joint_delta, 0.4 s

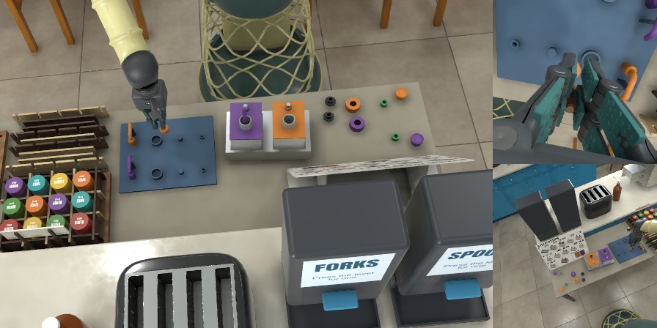R joints 154 26 13 110 -37 -53 28, 690 -289 945, 2 0 -100, -5 -100 0, 9. Torso joints 481. Camera 1534 -13 2289, -46 -3 -89, 5 100 -5

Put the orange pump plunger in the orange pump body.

R520443565503553469549491
